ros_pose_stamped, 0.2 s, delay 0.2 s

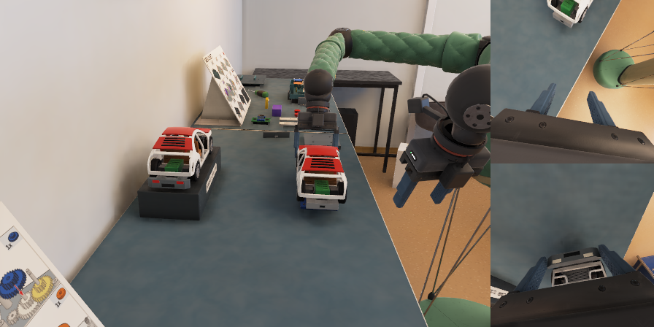R 579 174 906, -9 41 -91, -98 -22 0, 97. L 337 632 1025, 22 -38 -90, -87 -50 0, 60. Camera 418 1312 1336, 29 -88 -38, -95 -32 1
right_pose: {position: {x: 0.5792, y: 0.1735, z: 0.9058}, orientation: {x: -0.763, y: 0.610, z: 0.167, w: 0.136}}
right_gripper: {position: 0.0968}
left_pose: {position: {x: 0.3373, y: 0.6317, z: 1.0253}, orientation: {x: 0.844, y: -0.487, z: 0.193, w: 0.114}}
left_gripper: {position: 0.0596}

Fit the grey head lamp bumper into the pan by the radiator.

right_pose: {position: {x: 0.5789, y: 0.1751, z: 0.9067}, orientation: {x: -0.763, y: 0.610, z: 0.167, w: 0.136}}
right_gripper: {position: 0.0868}
left_pose: {position: {x: 0.3373, y: 0.6318, z: 1.0252}, orientation: {x: 0.844, y: -0.487, z: 0.194, w: 0.114}}
